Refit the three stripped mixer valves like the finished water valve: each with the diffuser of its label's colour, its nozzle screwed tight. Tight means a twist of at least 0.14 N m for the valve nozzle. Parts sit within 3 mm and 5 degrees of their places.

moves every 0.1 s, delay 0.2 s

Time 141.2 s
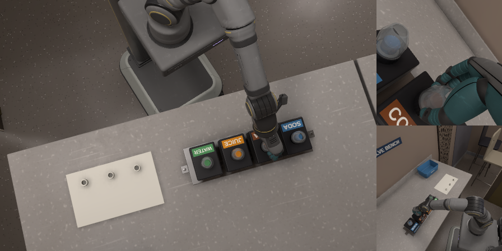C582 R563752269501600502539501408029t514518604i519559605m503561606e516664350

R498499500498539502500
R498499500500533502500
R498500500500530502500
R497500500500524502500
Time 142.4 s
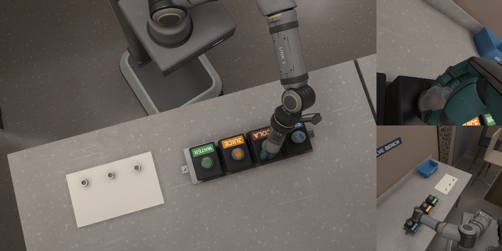C582 R563751269502600499458500409029t510517604i519558605m503560606e543685365

R498499501500510501500
R498499501501520501500
R498499500501527501500
R498499501501528501500t509517496
R498499501500523501500
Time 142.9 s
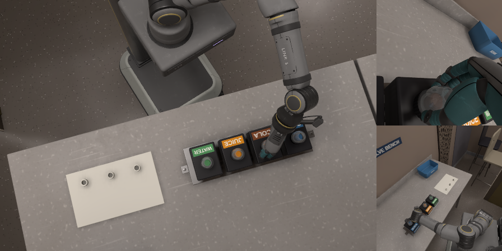C582 R563751269502600499448500415030t510517604i519558605m504560606e544688364

R500499500500492500500t513517496
hold
R499499501
Rt505516496i499489497
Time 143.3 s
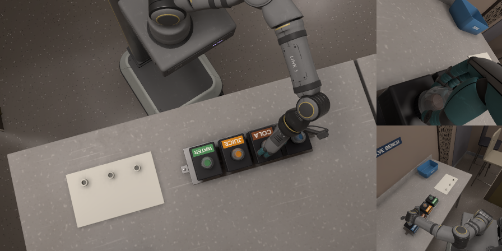C582 R563751268501600499431500428029t511517604i518558605m504560606e546692361

R500499500500500500500
Rt502509499i499494499m500496499
Rt500501500i500499500m500499500
Rt500499500i500501500m500501500
Rt500499500i500501500m500501500
Rt501498500i500502500m500502500
